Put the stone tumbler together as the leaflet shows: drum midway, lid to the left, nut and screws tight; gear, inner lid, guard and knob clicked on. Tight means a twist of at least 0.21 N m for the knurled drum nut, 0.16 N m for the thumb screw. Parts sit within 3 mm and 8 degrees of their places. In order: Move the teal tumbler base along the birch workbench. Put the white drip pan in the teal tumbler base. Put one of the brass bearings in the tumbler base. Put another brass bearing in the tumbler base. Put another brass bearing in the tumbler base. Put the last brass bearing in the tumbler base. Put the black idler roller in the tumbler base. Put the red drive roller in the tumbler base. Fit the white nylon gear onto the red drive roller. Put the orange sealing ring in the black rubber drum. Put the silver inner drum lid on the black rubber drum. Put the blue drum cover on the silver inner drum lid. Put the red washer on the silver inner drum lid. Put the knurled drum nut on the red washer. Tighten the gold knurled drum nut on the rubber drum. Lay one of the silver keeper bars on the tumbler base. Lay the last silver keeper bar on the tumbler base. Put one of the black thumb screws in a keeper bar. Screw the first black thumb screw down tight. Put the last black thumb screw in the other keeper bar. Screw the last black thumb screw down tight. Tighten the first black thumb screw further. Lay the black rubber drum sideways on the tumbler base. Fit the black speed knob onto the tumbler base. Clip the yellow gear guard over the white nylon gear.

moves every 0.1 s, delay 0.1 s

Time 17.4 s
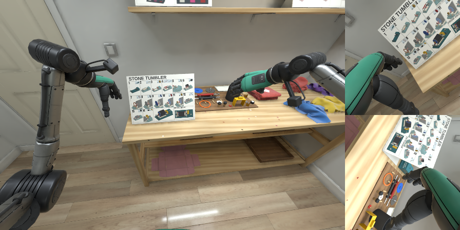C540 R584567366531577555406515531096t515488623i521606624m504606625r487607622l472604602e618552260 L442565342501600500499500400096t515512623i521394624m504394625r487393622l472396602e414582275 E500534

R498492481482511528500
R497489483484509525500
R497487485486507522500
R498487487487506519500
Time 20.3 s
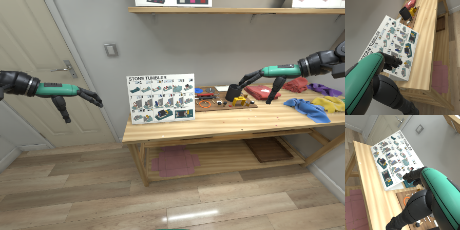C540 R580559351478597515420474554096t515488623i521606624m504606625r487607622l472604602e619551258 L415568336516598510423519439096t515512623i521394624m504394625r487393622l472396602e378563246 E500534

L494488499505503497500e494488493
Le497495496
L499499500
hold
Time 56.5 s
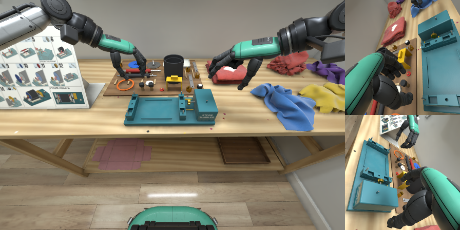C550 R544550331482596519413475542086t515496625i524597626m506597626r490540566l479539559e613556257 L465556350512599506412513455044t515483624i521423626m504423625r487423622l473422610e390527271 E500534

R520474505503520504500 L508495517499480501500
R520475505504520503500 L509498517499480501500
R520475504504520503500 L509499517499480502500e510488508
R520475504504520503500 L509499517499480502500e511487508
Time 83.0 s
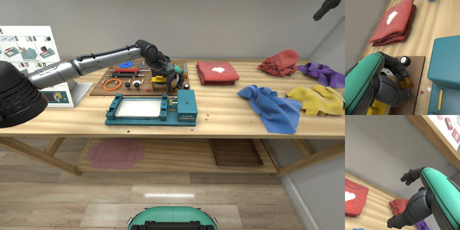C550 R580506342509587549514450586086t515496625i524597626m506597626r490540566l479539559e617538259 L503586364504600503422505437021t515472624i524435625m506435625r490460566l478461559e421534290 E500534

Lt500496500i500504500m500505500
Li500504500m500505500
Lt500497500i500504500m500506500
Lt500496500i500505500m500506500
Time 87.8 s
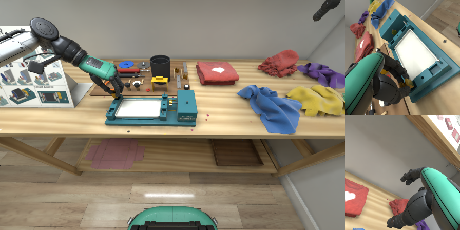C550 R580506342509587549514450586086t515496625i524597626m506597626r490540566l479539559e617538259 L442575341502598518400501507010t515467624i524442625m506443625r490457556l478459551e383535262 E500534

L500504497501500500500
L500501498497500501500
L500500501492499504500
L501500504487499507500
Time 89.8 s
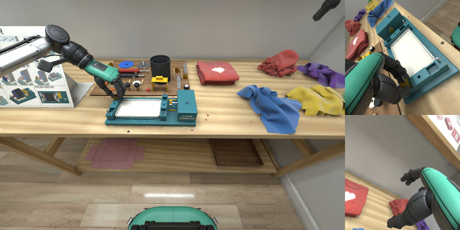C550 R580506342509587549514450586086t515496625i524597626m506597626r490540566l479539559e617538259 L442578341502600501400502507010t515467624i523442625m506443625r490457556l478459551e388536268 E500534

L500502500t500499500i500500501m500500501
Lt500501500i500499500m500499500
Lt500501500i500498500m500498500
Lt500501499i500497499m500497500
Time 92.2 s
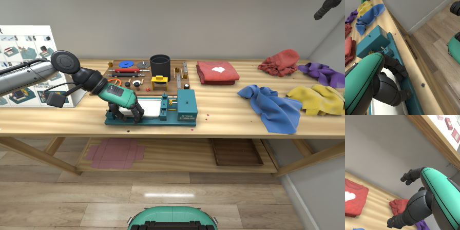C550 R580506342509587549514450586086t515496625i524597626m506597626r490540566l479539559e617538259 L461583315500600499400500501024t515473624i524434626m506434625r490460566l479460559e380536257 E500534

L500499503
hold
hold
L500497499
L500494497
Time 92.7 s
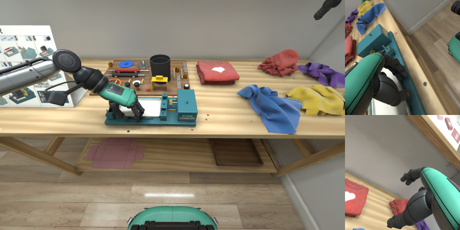C550 R580506342509587549514450586086t515496625i524597626m506597626r490540566l479539559e617538259 L461583316500600499400500501024t515473624i524434626m506434625r490460566l479460559e381536258 E500534

L500484497
L500475497e499490499
L500474499
L500480499
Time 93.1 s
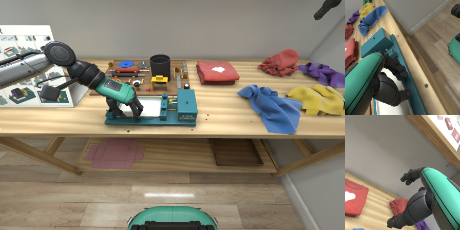C550 R580506342509587549514450586086t515496625i524597626m506597626r490540566l479539559e617538259 L461576315500600500400500501024t515473624i524434626m506434625r490460566l479460559e380533258 E500534

L500489500
L500495500
hold
hold
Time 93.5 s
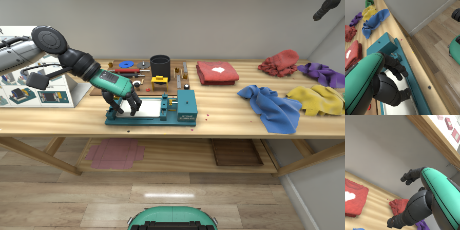C550 R580506342509587549514450586086t515496625i524597626m506597626r490540566l479539559e617538258 L461572315500600499400500501024t515473624i524434626m506434625r490460566l479460559e381533258 E500534

L506498506500496500500t500502500i500497500m500498500
L513496514501491499500
L521493523501486499500i500498500
L527492528501482499500
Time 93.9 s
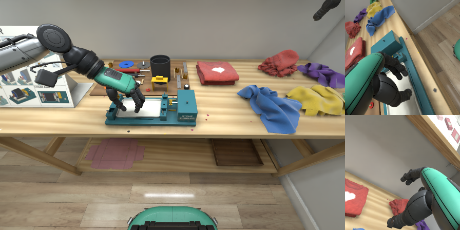C550 R580506342509587549514450586086t515496625i524597626m506597626r490540566l479539559e617538259 L464571319500600500400500493028t515475624i524432626m506432625r490460566l479460559e382533260 E500534

L530491531501480500500
L531491532501479499500e520490524
L531493532501479499500
L530495532501479499500
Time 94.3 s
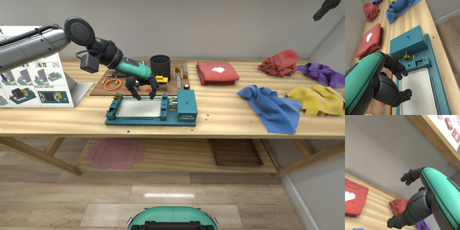C550 R580506342509587549514450586086t515496625i524597626m506597626r490540566l479539559e617538259 L477568331501600500406501466028t515475624i524432626m506432625r490460566l479460559e389531269 E500534

L530498532501479499500
L531499532502479499500
L531499532502479499500
L531499532502479500500
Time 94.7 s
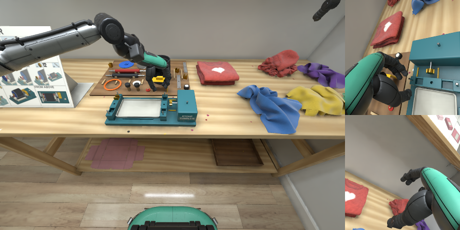C550 R580506342509587549514450586086t515496625i524597626m506597626r490540566l479539559e617538259 L490567346502600501422502438028t515475624i524432626m506432625r490460566l479460559e402527281 E500534

L531500532502479500500e536490520
L531502532502479499500e539490519
L530506533502479499500
L530510533501479499500
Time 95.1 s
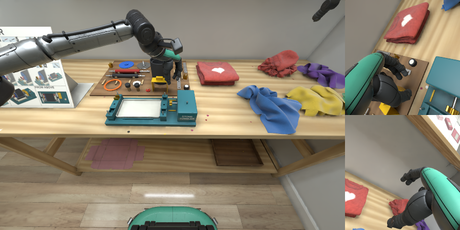C550 R580506342509587549514450586086t515496625i524597626m506597626r490540566l479539559e617538259 L501568357502600502440503420028t515475624i524432626m506432625r490460566l479460559e414525287 E500534

L530512533501479500500
L530512531502480500500
L525510525502483500500
L518507518502487499500
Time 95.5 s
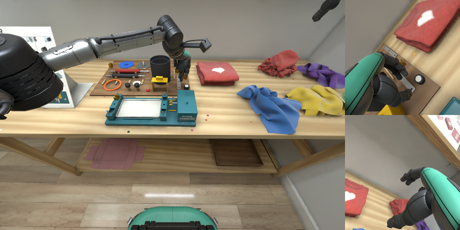C550 R580506342509587549514450586086t515496625i524597626m506597626r490540566l479539559e617538258 L513573370501600503464503407028t515475624i524432626m506432625r490460566l479460559e433525293 E500534

L509504510
hold
hold
hold
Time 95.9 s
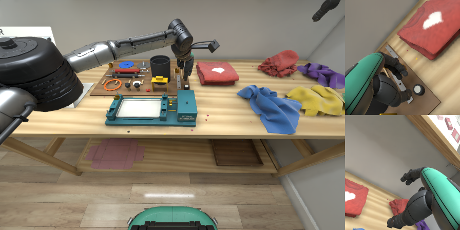C550 R580506342509587549514450586086t515496625i524597626m506597626r490540566l479539559e617538258 L517575374502600504472505404028t515475624i524432626m506432625r490460566l479460559e442526294 E500534

hold
B502500500
B508500500
B516501499
B523501499
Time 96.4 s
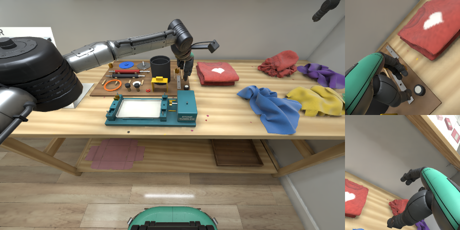C550 R580506342509587549514450585086t515496625i524597626m506597626r490540566l479539559e617538260 L517574374502600505472505404028t515475624i524432626m506432625r490460566l479460559e442527296 E500534

L500502503 B528501499
B531500499
B530501498
B527501498
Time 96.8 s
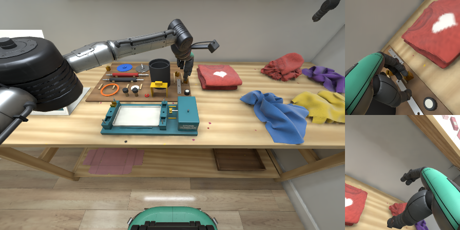C550 R580506342509587549514450586086t515496625i524597626m506597626r490540566l479539559e617538260 L517575374502600505472505404028t515475624i524432626m506432625r490460566l479460559e442526295 E500534

B520501499
B513500500
hold
hold
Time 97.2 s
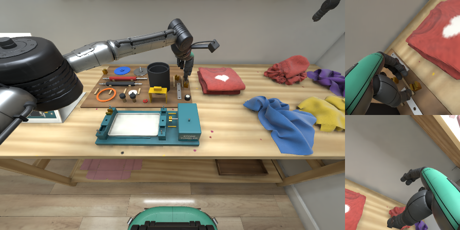C550 R580506342509587549514450586086t515496625i524597626m506597626r490540566l479539559e617538258 L517575374502600504472505404028t515475624i524432626m506432625r490460566l479460559e443526293 E500534

hold
hold
hold
hold
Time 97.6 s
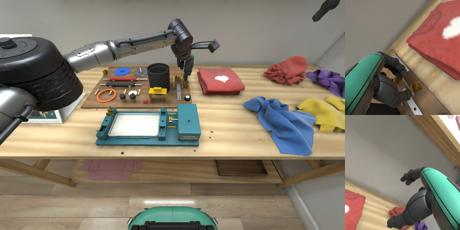C550 R580506342509587549514450586086t515496625i524597626m506597626r490540566l479539559e617538259 L517574374502600505472505404028t515475624i524432626m506432625r490460566l479460559e442526294 E500534

hold
hold
L500504500500502500500
L501510500500503500500
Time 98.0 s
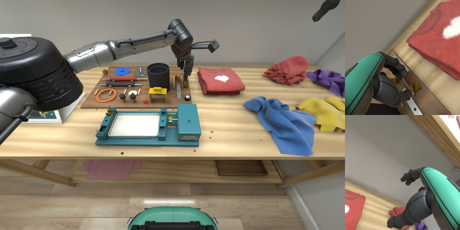C550 R580506342509587549514450586086t515496625i524597626m506597626r490540566l479539559e617538259 L517575374502600505471505404028t515475624i524432626m506432625r490460566l479460559e442527294 E500534

L501517500500503500500
L501519500500502500500
L500519499500502500500
L500515499
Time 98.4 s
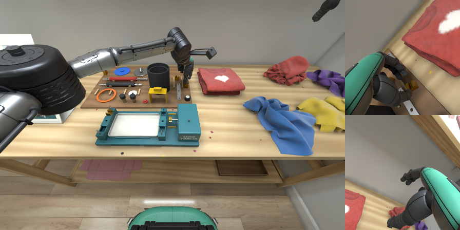C550 R580506342509587549514450586086t515496625i524597626m506597626r490540566l479539559e617538258 L517581374502600504468505405028t515475624i524432626m506432625r490460566l479460559e442530294 E500534

L500511500
L500507500t500497500i500504500m500502500
Lt500495500i500506500m500505500
L500502500i500506500
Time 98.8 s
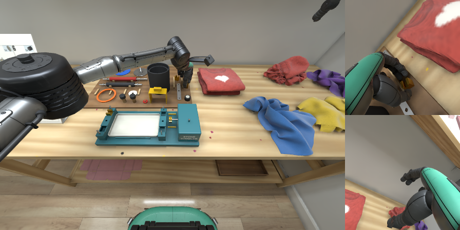C550 R580506342509587549514450586086t515496625i524597626m506597626r490540566l479539559e617538258 L517586374502600504467505406025t515474624i524434626m506433625r490460566l479460559e442532294 E500534

Lt500496500i500506500m500505500
Lt500496500i500506500m500505500
L500499499i500507499m500505500
Lt500496500m500505500
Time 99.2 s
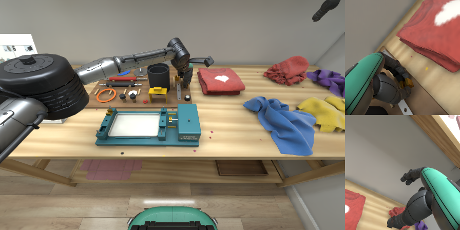C550 R580506342509587549514450586086t515496625i524597626m506597626r490540566l479539559e617538258 L517586374502600504467505406014t515469624i524440626m506439625r490460566l479460559e442532294 E500534

Lt500498499i500502499m500500499
Lt501493498i499503499m500501499r500500499l500500499
L500499500t501489496i499505498m500503498r500500497l500500497
L500496500t501488497i498506498m500505498
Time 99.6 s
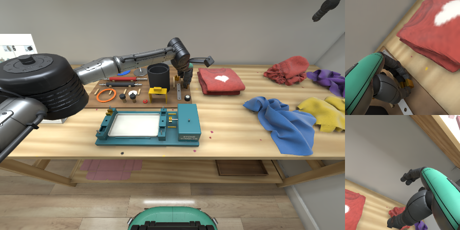C550 R580506342509587549514450586086t515496625i524597626m506597626r490540566l479539559e617538258 L517586374502600504467505406012t515468624i524442626m506440625r490460565l479460559e442532294 E500534

L500492500i498507498r500500497l501499497
L500487499r500500497
L500481499l501499498
L500477500t502489497r500500497l500500498
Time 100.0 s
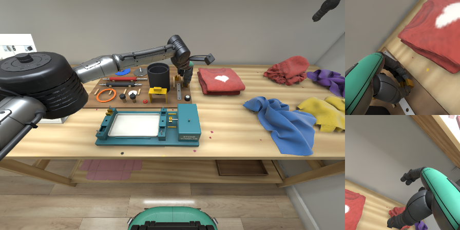C550 R580506342509587549514450586086t515496625i524597626m506597626r490540566l479539559e617538258 L517583374502600504467505406011t515467624i523442626m506441625r490460561l479460555e442531294 E500534

L500478500e501487500
L500484499r500499497l500500498
L500491499
hold
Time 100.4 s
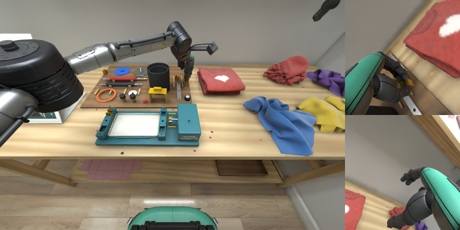C550 R580506342509587549514450586086t515496625i524597626m506597626r490540566l479539559e617538259 L517575374502600504467505406010t515467624i523442626m506441625r490459558l479459553e442527294 E500534

Lr500499499l500499499
L500499500
hold
L497496496500501500500r499499499l500500499
L490490490500504500500
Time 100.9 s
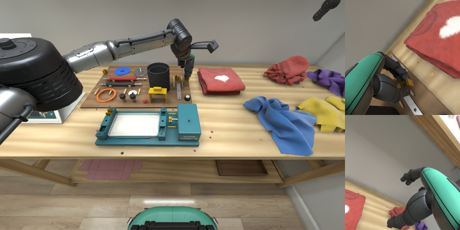C550 R580506342509587549514450586086t515496625i524597626m506597626r490540566l479539559e617538259 L517575374502600504467505406010t515467624i523442626m506441625r490458557l478458551e442527294 E500534

L481481483500508500500
L473474475499512500500
L469470469499514500500
L467468467499515500500
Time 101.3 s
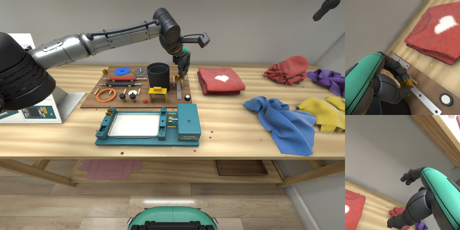C550 R580506342509587549514450586086t515496625i524597626m506597626r490540566l479539559e617538258 L508565364502600504453505412010t515467624i523442626m506441625r489458556l478458551e425523291 E500534

L467469467498516501500e456491483
L466471467498516501500e459492481
L465477466498517500500e458497478
L462487464498518500500
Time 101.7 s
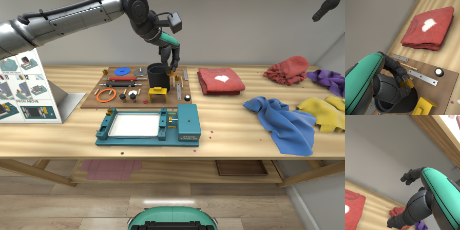C550 R580506342509587549514450586086t515496625i524597626m506597626r490540566l479539559e617538258 L494554351503600503435504424010t515467624i523442626m506441625r489458556l478458551e408521284 E500534

L459495464498518500500
L458498464498519500500
L458500463498519500500
L459500462498520500500
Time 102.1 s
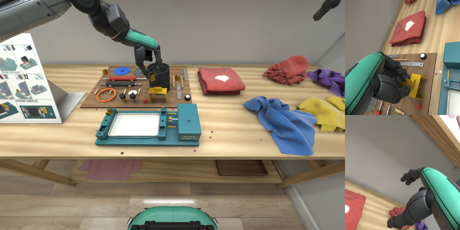C550 R580506342509587549514450586086t515496625i524597626m506597626r490540566l479539559e617538258 L480552338503600501420503440010t515467624i523442626m506441625r489458556l478458551e395524275 E500534

L459502463498520500500
L459505463498519500500e474506465
L460509463498519501500
L461512463498519500500
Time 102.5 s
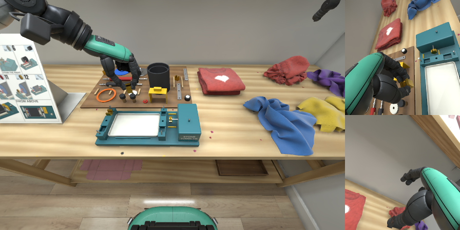C550 R580506343509587549514450586086t515496625i524597626m506597626r490540566l479539559e617538258 L461555322503600500406503466010t515467624i523442626m506441625r489458556l478458551e381529258 E500534

L461516464498518500500
L461517465498518500500
L465518468498516500500
L472521474498513500500
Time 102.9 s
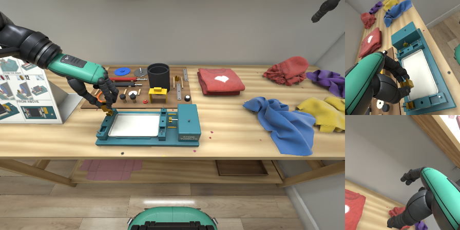C550 R580506343509587549514450586086t515496625i524597626m506597626r490540566l479539559e617538258 L448560309503600498401503487010t515467624i523442626m506441625r489458556l478458551e375531246 E500534

L482522483498509500500
L492520492
L498513498
L500506499
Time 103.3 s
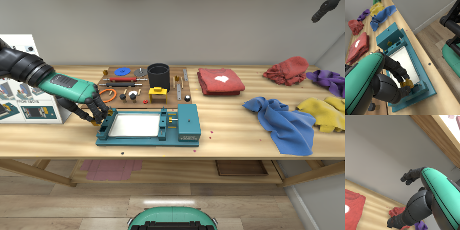C550 R580506343509587549514450586086t515496625i524597626m506597626r490540566l479539559e617538258 L441569303503600496400503497010t515467624i523442626m506441625r489458556l478458551e372532238 E500534

hold
hold
hold
L500505502495501501500
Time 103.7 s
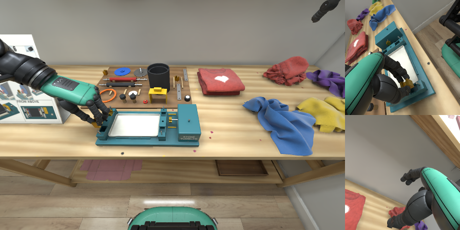C550 R580506343509587549514450586086t515496625i524597626m506597626r490540566l479539559e617538259 L441569303503600496400503497010t515467624i523442626m506441625r489458556l478458551e372532238 E500534

L500511504490502500500t501489497i499507498m500503499r500499500
L500514505487502500500
L499513504488501500500
L499509503
